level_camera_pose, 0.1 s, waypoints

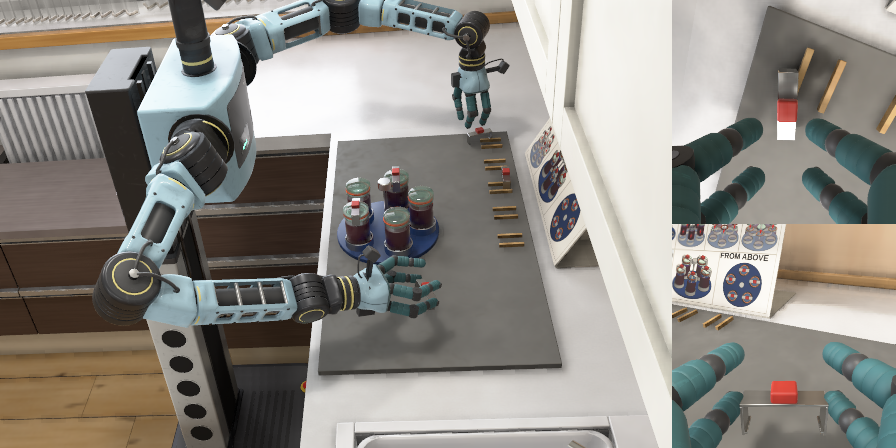R 67 968 1114, 93 20 32, 32 -1 -95, 49, tips 19 -33 131, 19 32 131, -19 35 131, -19 -35 131. L 231 981 1713, 0 100 0, 28 0 -96, 26, tips 18 21 132, 19 -21 131, -19 -21 131, -19 21 131. Base. Camera 1064, -6 59 80, 100 9 0
R517742529593520532532499405049t500500500i500500500m500500500r500500500 L558745678500600500528500404026t500500500i500500500m500500500r500500500 B500500500

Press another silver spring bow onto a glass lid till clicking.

R517751529593518532532499405049m500480496r500520496 L558745678500600500528500404027t500501499i500498499
